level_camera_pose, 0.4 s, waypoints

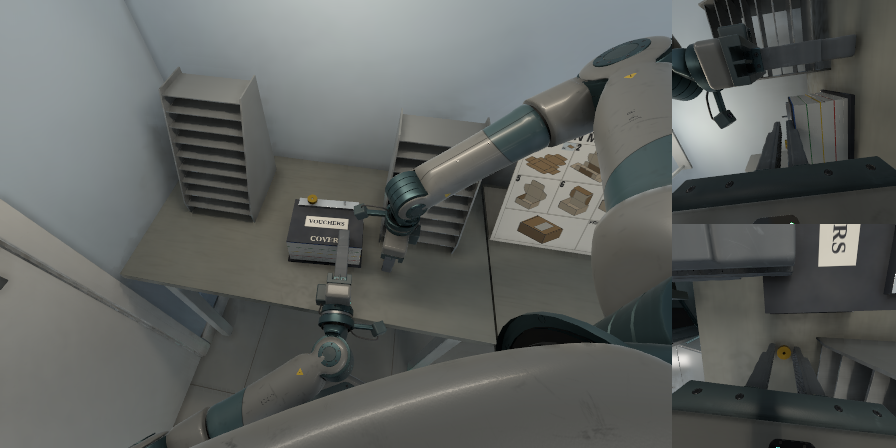R 132 696 359, 0 100 0, 27 0 96, 32. L 18 600 368, 9 -1 100, 0 100 1, 10. Base. Camera 710, 0 83 56, 100 0 0
R533674340500600500527500596032 L505650342509499600500600501010 B500500500

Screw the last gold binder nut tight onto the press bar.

R533672340500600500527500596000 L505651342509500600500600500011
